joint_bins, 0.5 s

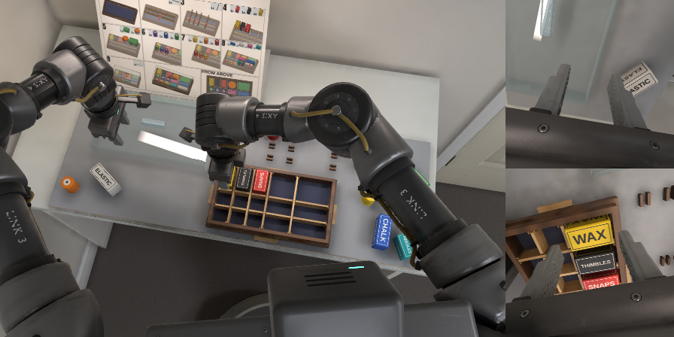R joints 86 -20 -118 62 -65 9 -81, 492 100 86, 0 0 -100, 97 -24 0, 64. L joints 98 31 -129 78 -57 14 -145, 593 338 132, 0 0 -100, -97 24 0, 44. Torso joints 817. Base. Camera 103 57 1113, 35 -2 -93, -8 -100 -1

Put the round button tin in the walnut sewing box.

138 168 136 182 127 112 136 148 128 128 128 128 128 128 128 102 128 128 128 128
